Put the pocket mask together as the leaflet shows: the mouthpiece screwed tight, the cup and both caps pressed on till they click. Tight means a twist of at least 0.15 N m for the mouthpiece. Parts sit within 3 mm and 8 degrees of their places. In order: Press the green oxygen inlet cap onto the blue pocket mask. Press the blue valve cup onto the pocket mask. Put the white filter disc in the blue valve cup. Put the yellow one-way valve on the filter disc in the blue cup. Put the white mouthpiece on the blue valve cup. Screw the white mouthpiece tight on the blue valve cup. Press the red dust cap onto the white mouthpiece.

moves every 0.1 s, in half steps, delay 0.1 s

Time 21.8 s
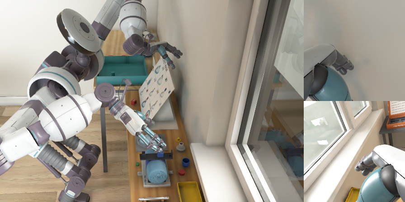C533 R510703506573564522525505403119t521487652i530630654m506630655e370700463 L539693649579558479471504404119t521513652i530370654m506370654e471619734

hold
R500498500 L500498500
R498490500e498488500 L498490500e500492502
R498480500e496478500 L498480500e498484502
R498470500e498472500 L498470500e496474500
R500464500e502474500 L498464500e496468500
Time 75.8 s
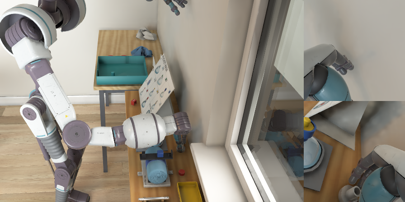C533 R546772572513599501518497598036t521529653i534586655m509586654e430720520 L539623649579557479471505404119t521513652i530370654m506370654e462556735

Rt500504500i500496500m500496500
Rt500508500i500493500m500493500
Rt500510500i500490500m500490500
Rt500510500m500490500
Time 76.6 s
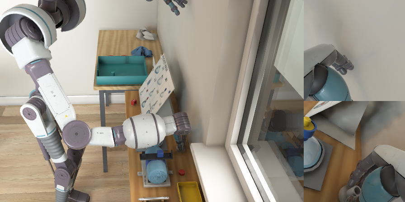C533 R546772572513599501519497598016t522539653i534576655m509576654e430720520 L539623649579557479471505404119t521513652i530370654m506370654e462556735

Rt501515496i499494498m499493497
Rt501518495i499493497m500492496
R500496500i499493498
R500488500
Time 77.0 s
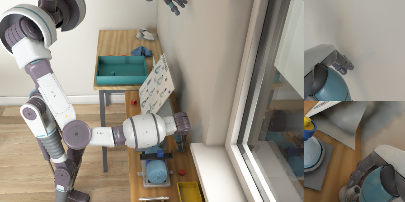C533 R546772572513599501519497598012t522542653i534575654m509574654e430720520 L539623649579557479471505404119t521513652i530370654m506370654e462556735

R498476500500494500500t501515495
R494462502500484500500m499492497
R482450507500476500500
R467440510500470500500
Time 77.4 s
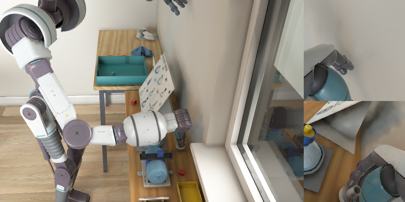C533 R545766572513599502511497599012t522543652i534575654m509575654e431718519 L539623649579557479471505404119t521513652i530370654m506370654e462556735

R453440514500466502500
R443444514500464502500
R439448519500464502500
R437450519500464502500
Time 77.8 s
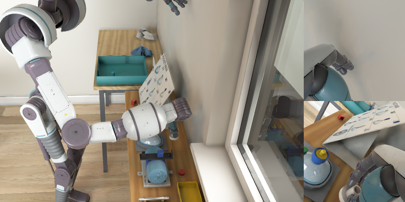C533 R535754576513599505487497599012t522543652i534575654m509575654e431715515 L539623649579557479471505404119t521513652i530370654m506370654e462556735

R435454519500464502500
R433460519500464504500
R431472521502464504500
R431484521502464502500
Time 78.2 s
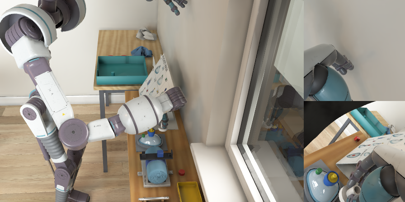C533 R522745579511599507465497594011t522543652i534575654m509575654e430712511 L539623649579557479471505404119t521513652i530370654m506370654e462556735

R439498519500470502500
R455508513500478504500
R475512508500486504500
hold
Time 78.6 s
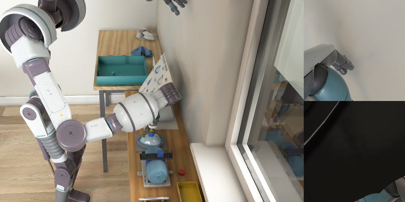C533 R509744583509599510445497583011t522543652i534575654m509574654e427713510 L538623649579557479471505404119t521513652i530370654m506370654e462556735

R498502502
hold
hold
R500508500
R500518500500500502500
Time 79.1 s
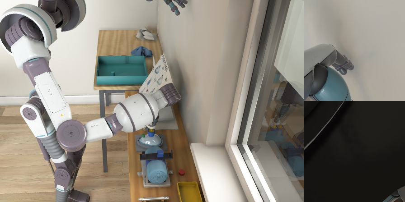C533 R509745584508599510444496582011t522543652i534575654m509574654e427713510 L539623649579557479471505404119t521513652i530370654m506370654e462556735

R500526500500500504500t500514496i498492497
R502524498
R502518500500500502500
R500512500
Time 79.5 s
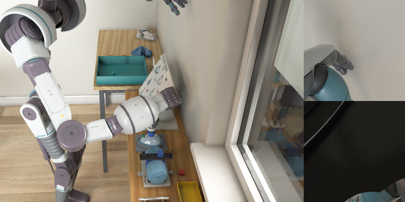C533 R509749584506599510444495582012t521542653i533574654m509574654e427714511 L539623649579557479471505404119t521513652i530370654m506370654e462556735

R498510500
R500510498
R500510498
R500512500
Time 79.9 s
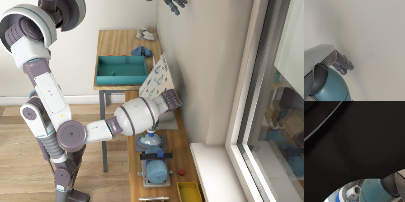C533 R509752584506599510444495582012t521542653i533574654m509574654e427715512 L538623649579557479471505404119t521513652i530370654m506370654e462556735

R500508500500510500500
R500504500500526500500
R496504500500554500500
R494504500500582500500
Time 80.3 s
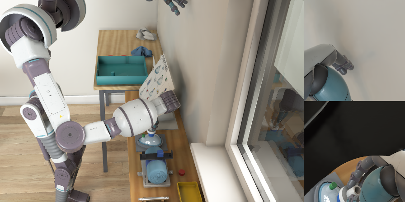C533 R509753584506599509451495587012t520542653i533574654m509574654e424716511 L539623649579557479471505404119t521513652i530370654m506370654e462556735

R494504500500600498500
R494502502500604498500
R494502502502602498500
R496502504502600498500
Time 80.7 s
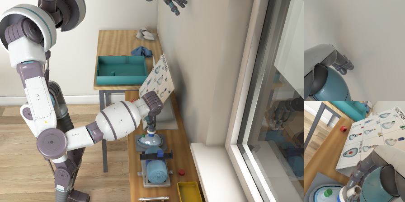C533 R508753584510599502515496599011t519542653i533574654m509575654e406721505 L538623649579557479471505404119t521513652i530370654m506370654e462556735

R496502506502600496500e426548528
R498502506500600496500
R498502506500600496500t504515495i499494498
R498500506500602498500e470584613
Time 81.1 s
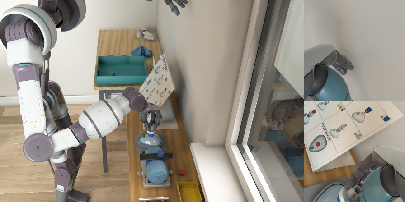C533 R508754584509599495576496564011t519542653i533574654m509574654e392730510 L539623649579557479471505404119t521513652i530370654m506370654e462556735

R500500506498604498500
R502500506498606498500
R502500506496606498500
R502500506496606500500e543544647
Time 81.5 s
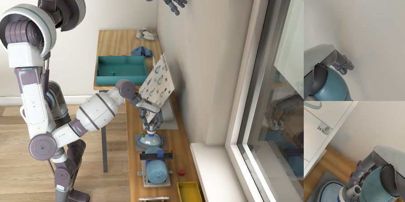C533 R508754585504600491600496495011t520543652i533574654m509574654e389747536 L538623649579557479471505404119t521513652i530370654m506370654e462556735

R504500504496596500500
R504500504494578500500
R502498504494556500500t502508498i499496499m500496498
R500498502496530500500t500501500i500499500m500499500
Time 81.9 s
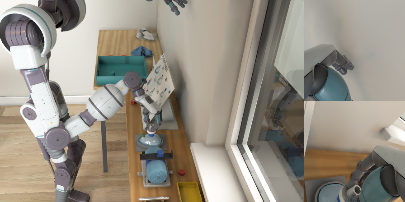C533 R508754585498600491579496438011t520543652i533574654m509574654e397754563 L539623649579557479471505404119t521513652i530370654m506370654e462556735

R500498500498512502500t500499500i500501500m500501500
R500498500498504502500
Rt500500499i500501500m500501500
Rt501500500i500501500
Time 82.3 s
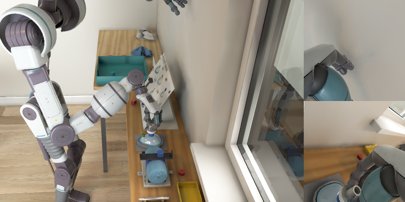C533 R508754585495599490565495424015t520541653i534576654m509576654e400754568 L538623649579557479471505404119t521513652i530370654m506370654e462556735

Rt501496500i500505500m500504500
Rt501490500i500510500m500510499
Rt501488500i500513500m500512499
Rt501488500i500512500m500512500
